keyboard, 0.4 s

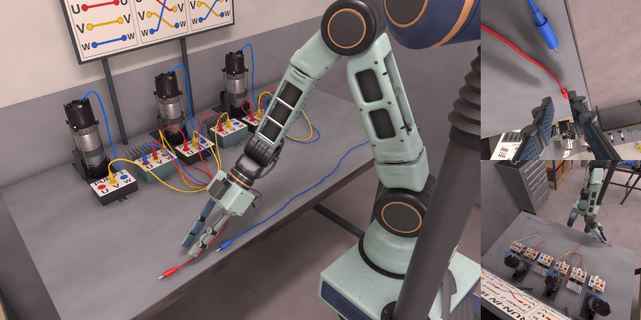R -141 660 618, -62 67 -41, 56 2 -83, 25. Base. Camera 715, -2 56 83, 100 4 0

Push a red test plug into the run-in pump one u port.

> f1 s2
